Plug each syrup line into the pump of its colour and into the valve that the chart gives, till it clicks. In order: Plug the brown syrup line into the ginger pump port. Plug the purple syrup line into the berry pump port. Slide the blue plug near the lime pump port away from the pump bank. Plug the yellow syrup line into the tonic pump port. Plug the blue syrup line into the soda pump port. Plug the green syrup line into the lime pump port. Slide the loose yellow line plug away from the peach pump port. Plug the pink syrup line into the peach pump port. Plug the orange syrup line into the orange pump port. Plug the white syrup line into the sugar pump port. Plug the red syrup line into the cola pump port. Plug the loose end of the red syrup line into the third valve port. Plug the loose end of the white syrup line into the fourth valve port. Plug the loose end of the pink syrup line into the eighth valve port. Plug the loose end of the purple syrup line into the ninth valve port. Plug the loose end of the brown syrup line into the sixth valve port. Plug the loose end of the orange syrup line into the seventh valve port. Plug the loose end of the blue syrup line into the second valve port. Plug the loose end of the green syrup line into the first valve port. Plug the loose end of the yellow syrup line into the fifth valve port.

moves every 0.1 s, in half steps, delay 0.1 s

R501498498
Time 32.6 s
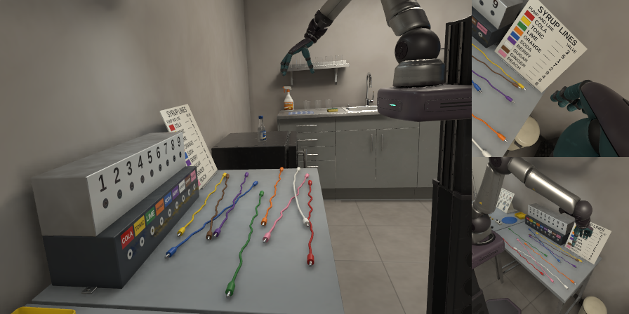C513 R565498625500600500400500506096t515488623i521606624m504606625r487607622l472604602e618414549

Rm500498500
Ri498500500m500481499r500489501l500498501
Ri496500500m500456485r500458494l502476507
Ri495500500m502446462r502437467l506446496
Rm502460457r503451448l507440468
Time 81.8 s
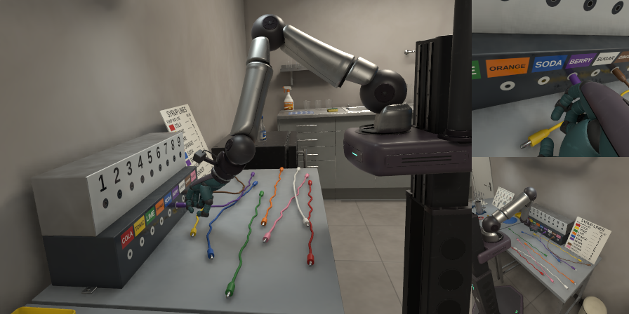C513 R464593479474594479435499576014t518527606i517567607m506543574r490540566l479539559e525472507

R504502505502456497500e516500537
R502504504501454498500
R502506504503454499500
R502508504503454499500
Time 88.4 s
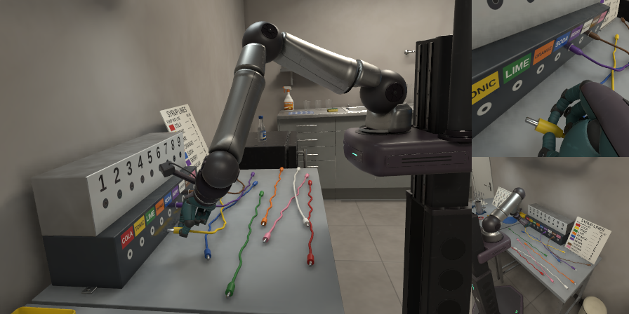C513 R458592446459591497488499599003t517534606i519558608m506545562r490543556l478542551e516482472

R466518475497544505500
R452518482497540505500
R446518495498528503500
R447514503499516502500
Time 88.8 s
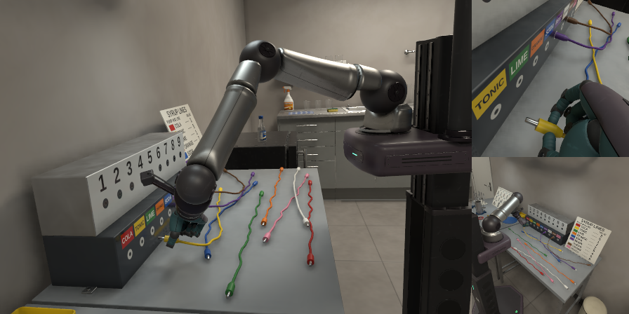C513 R452596442457590507516500599003t517534606i519558608m506545562r490543556l478542551e514495464

R467506507
hold
R498498503
R501498503502502501500
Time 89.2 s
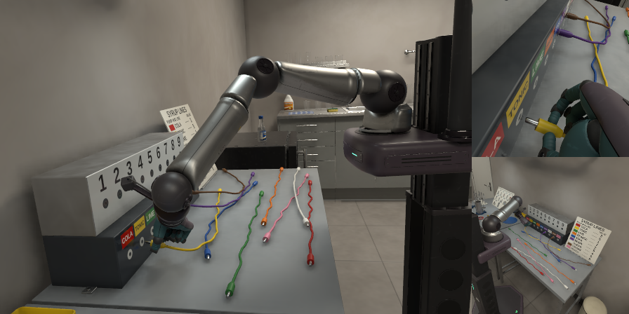C513 R445598442458590510523500597003t517534606i519558608m506545562r490543556l478542551e513502462

hold
hold
hold
hold
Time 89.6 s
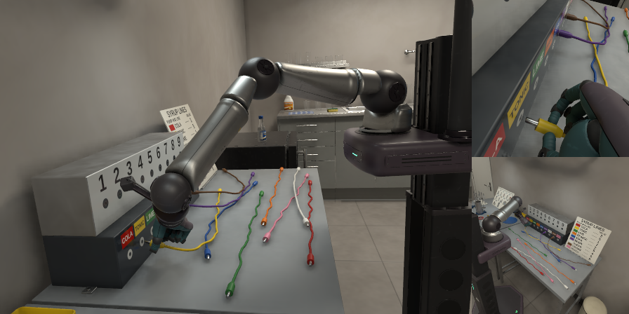C513 R445598442457590511524499597003t517534606i519558608m506545562r490543556l478542551e513502461

hold
R496498502
R491500503
R491498503
R492496502
R494490501
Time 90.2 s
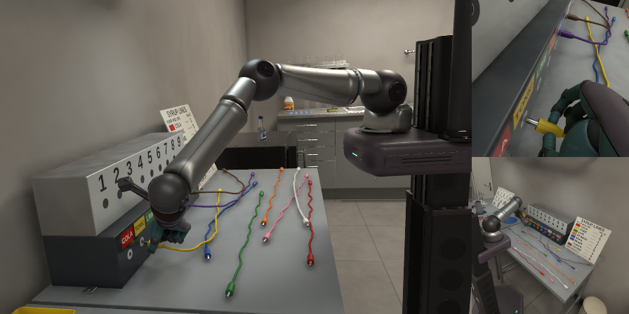C513 R443598442457590511524499597003t517534606i519558608m506545562r490543556l478542551e512504461

R494488501499502502500
R494486501499506502500
R494486501499508502500
hold
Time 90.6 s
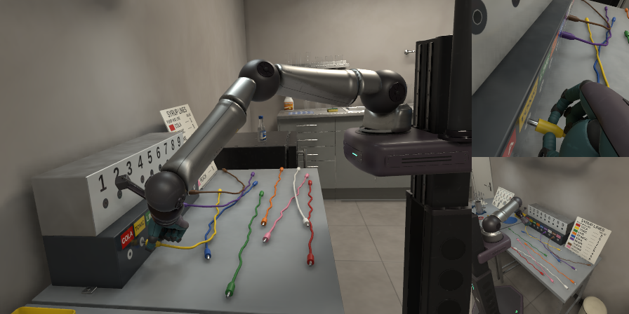C513 R442597442457590511525500597003t517534606i519558608m506545562r490543556l478542551e512504461

R497492501500502500500
R499494502
hold
hold
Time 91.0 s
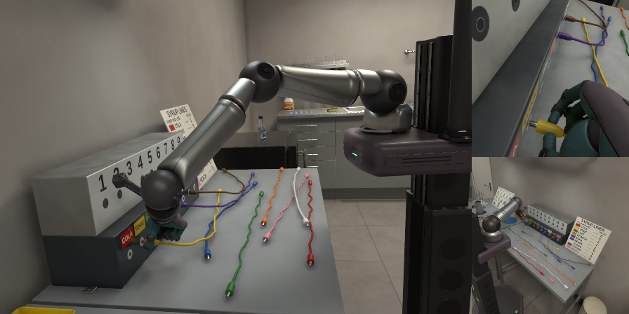C513 R442596442458590512528500596003t517534606i519558608m506545562r490543556l478542551e513505460

R493494503499506502500
R489494502499510502500
R483494503499514502500
R485494504499514502500
R481494507501512503500
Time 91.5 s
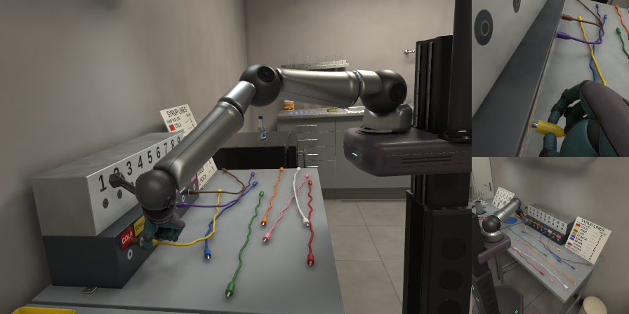C513 R441596442459590514533500595003t516534606i519558609m506545562r490543556l478542551e512507459

R478494507501510506500
R478494507503508507500
R481494507503506507500
R487494506502504508500t507517490i503481487
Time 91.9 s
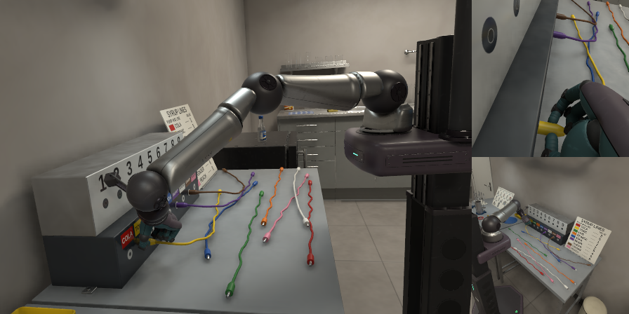C513 R439596443458589517539500592003t514535606i519559609m506545562r490543556l478542551e513512457

R487494506502500508500t506516491
R494496506502490508500
R499496504500482507500t506517490
R499496504501484506500
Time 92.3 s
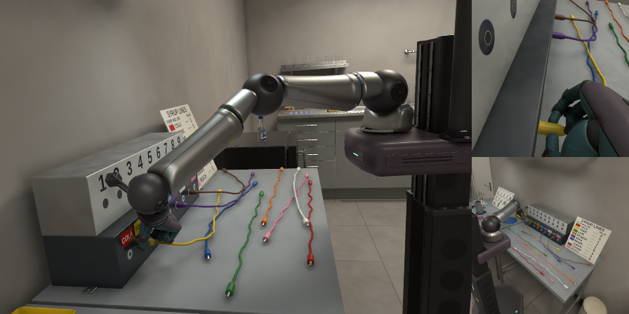C513 R439595443455587518539501592003t514535606i519559609m506545562r490543556l478542551e513511457

R499496504501490503500
R498496503
hold
hold
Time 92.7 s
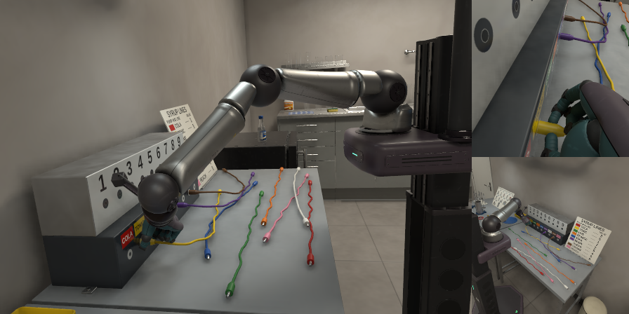C513 R439596443452586515531501595003t514535606i519559608m506545562r490543556l478542551e513507459

R501496503500496500500
R503498502499492502500
R503498502499492502500
R503496502t503514493i502485492
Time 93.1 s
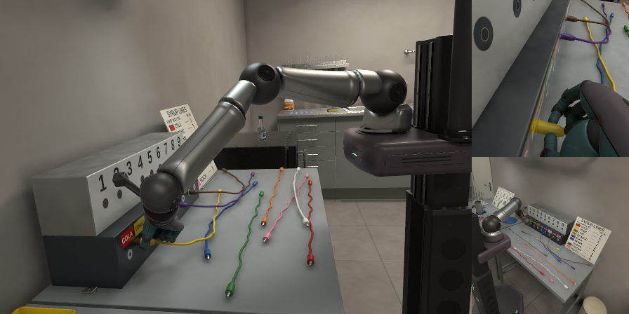C513 R439596443451586513529501596003t515534606i519558608m506545562r490543556l478542551e513506459

R503496502500498500500t501505498i501494498
Rt499499500i499501500
Rt499496501i499503499
Rt499495501i499505499
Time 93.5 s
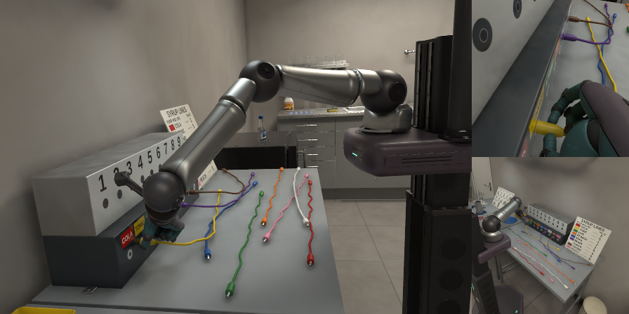C513 R439595443451586513527501596005t515533607i519560609m506545562r490543556l478542551e513504460

Rt501492499i499509499m500499505r500498504l500499504
Rt502495500i499507499m500498507r500499504l500499503
Rt502498499i499503499m500498507r500498507l501498505
R504494501i499500500m500500506l500500503
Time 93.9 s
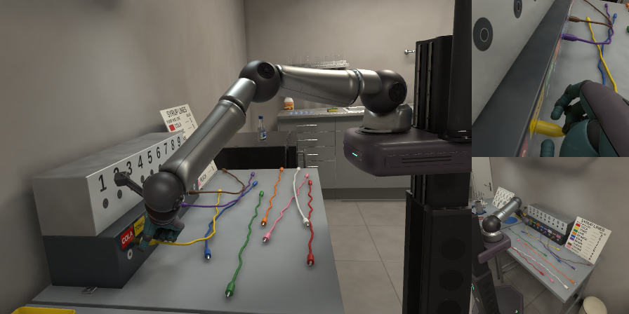C513 R439595443451586512527501596016t516525607i518568607m506543568r490541560l478541554e513504460

R513474499500498500500m500500505r500499505l500500503
R524452500501494498500r500500502l500500502
R536442500502482497500r500500502
R545450501503470495500l500500501
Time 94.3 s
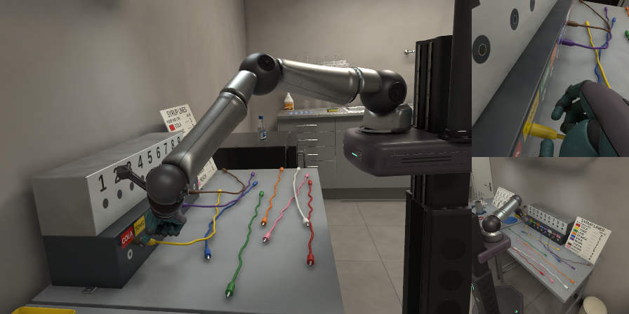C513 R442590442451587512525501597015t517526606i517568608m506543574r490540565l478540558e513500461

R544466503503462495500l500500501
R541478503503458495500
R538488504503458495500
R537492506503458495500
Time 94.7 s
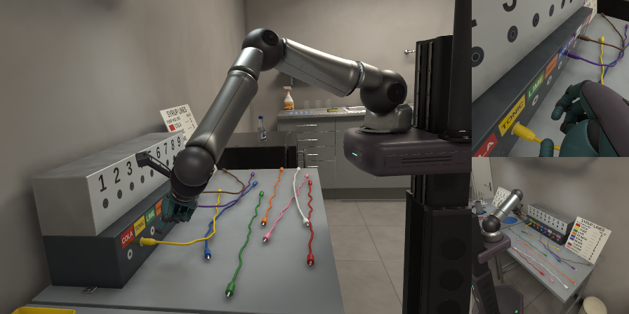C513 R449585442452588502501498600015t517526606i517568608m506543574r490540566l478540559e516486467

R535494505503458495500l501499501
R534492506503458495500
R535492505503458495500
R535494505503458495500
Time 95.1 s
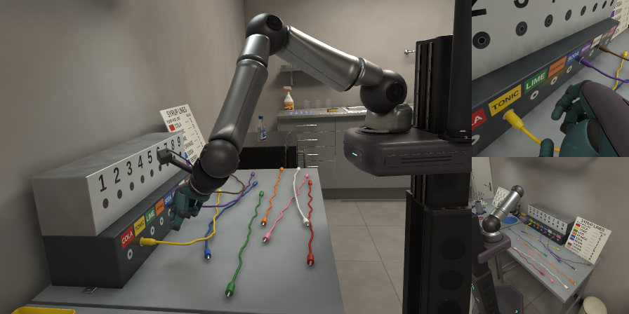C513 R455584442456589492474496597015t517526606i517568608m506543574r490540566l479539560e519477472

R535494505503458495500
R533494505503458495500
R533494505503458495500
R534494503503458495500
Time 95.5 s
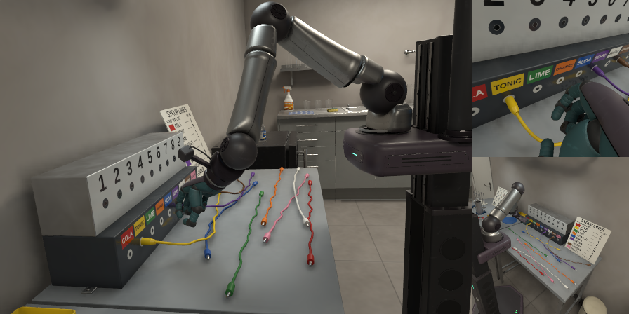C513 R461583442462591483449495586015t517526606i517568608m506543574r490540566l479539560e522470476

R535494505503458495500
R534494503502458497500
R533496505502458497500
R533496505503458495500
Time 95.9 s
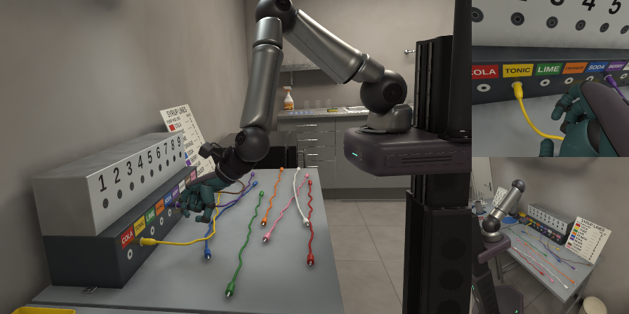C513 R467582442470592476428495570015t517526606i517568608m506543574r490540566l479539560e526464481

R533498505503458495500
R531500504503458495500
R532502502503458495500
R531502504503456495500
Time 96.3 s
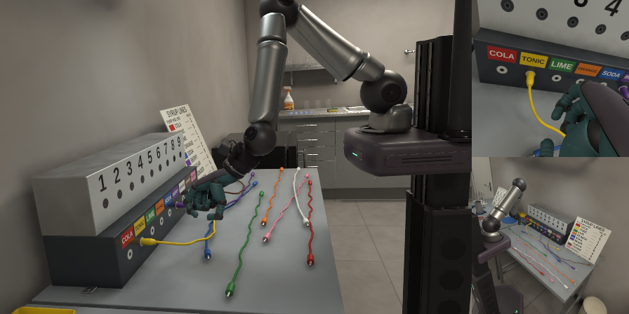C513 R473582443480594471412496548015t517526606i517568608m506543574r490540566l479539560e529460486

R532504502502456497500
R531508504502458497500
R529512503502458497500
R528520502505458496500
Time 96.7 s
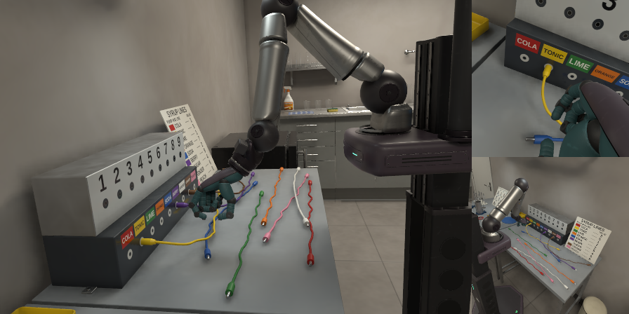C513 R479584443491595470403498522015t517526606i517568608m506543574r490540566l479539560e531459492

R523538501504458498500
R516558501504460498500
R493574507501466498500
R470578516503472499500
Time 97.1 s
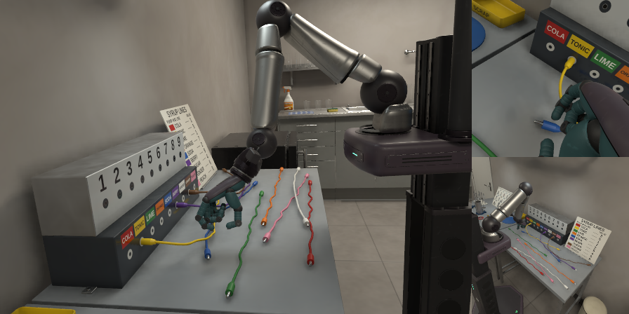C513 R483592443500596471400499497015t517526606i517568608m506543574r490540566l479539560e528464500

R457560524502482501500
R454532525
R469510518500498500500
hold
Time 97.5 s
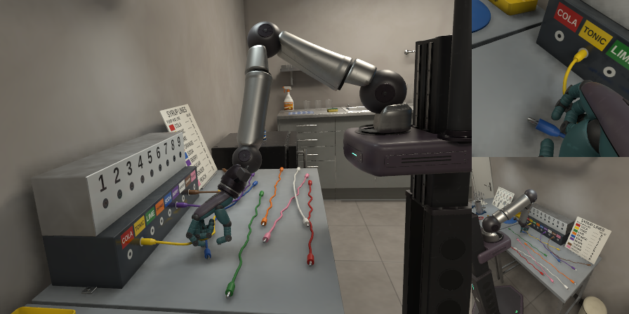C513 R475602447503596473401499486015t517526606i517568608m506543574r490540566l479539560e521476506

R498498503
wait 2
R502498501
R502500501
R498510499
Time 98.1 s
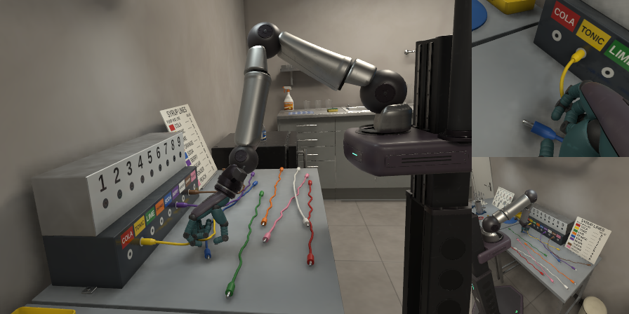C513 R474602447504596473401500486015t517526606i517568608m506543574r490540566l479539560e521477507

R495522497500502500500e486528503
R495530497e484538506
R498528496e487532506
R501518498i500499500e492520502
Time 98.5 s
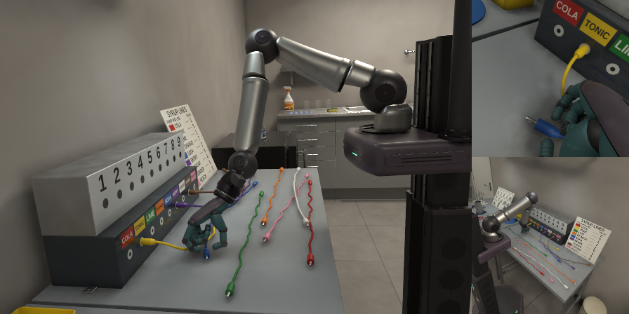C513 R473606447504596473401500487015t517526606i517568608m506543574r490540566l479539560e520481507

Re496510499
hold
Rt501505500i501495500
hold
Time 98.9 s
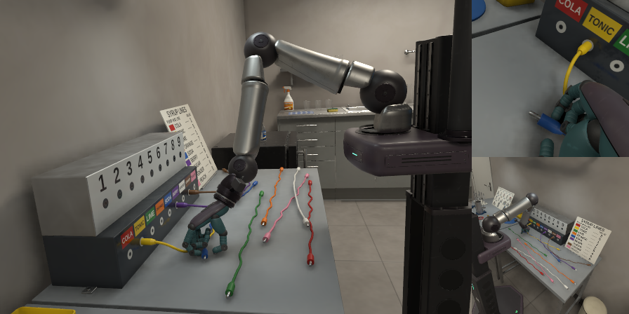C513 R473607446504596473401500487014t517526606i517567608m506543574r490540566l479539560e519483508

Rt500504500i500495500
Rt500502500i500495500
Ri501495500
Rt500502500i501495500
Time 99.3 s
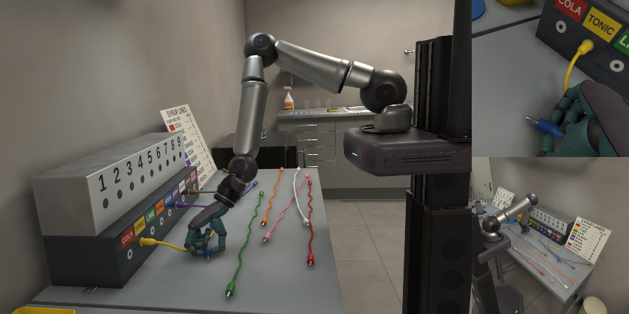C513 R473607446504596473401500487006t518531606i518561608m506543574r490540566l479539560e519483508

R502496501t500499500i500499500
R502476501t501507497i501493496m500500499r500500499l500500499
R502454501t501514493i502486492m500500497r500500497l500500497
R502440501t502519490i504483489m500500497l501500497
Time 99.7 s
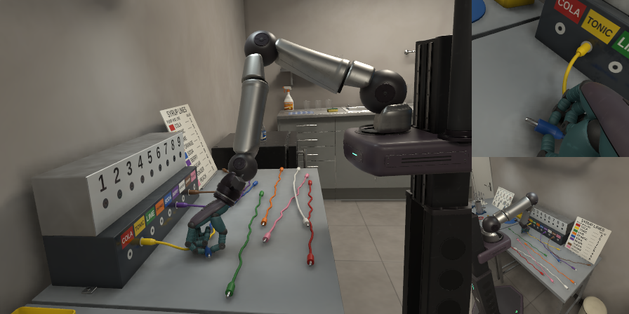C513 R473605446504596473401500487004t518532606i519558608m506543573r490540566l479539559e519482507

R503444499t502518490i501483489m500500497r500500497
R503462499t503519490i498484490m500500497r500500497l501501497
Rt503518490i503483489m500500497r500500497
Rm500500497r500500497l500500498
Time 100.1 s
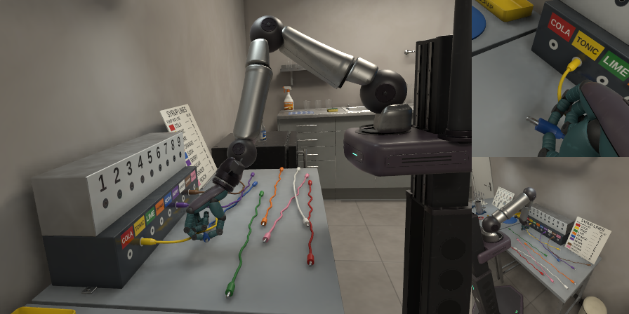C513 R473597446504596473401500487002t517534606i519558608m506543569r490540561l479540555e523473505

Rm500500497r500500497l500500498
hold
R506498502m500500497r500501498l500501498
R529500500499504502500
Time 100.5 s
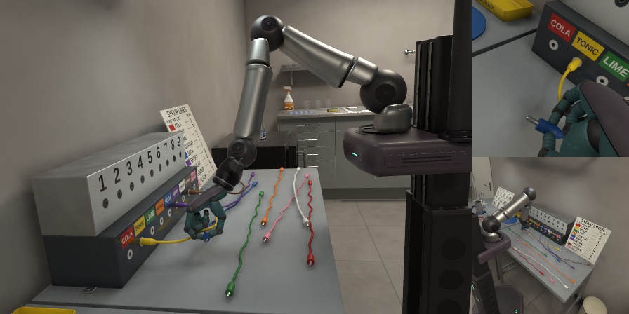C513 R473597446504596473401500487002t517534606i518558608m506543566r491540558l479540553e523472505

R559504498499506502500
R592508499499512502500m500501499r499501499l500501499
R609508503497518501500
R599502514497528501500
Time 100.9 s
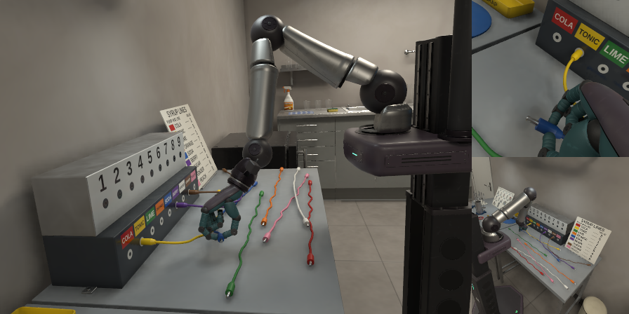C513 R484598446501596472400499492002t517534606i518558608m506544563r490541557l478541551e524472507

R577494525497538501500m500501499r500501499
R550486536497542501500
R532484543497544501500
R518482546497544501500
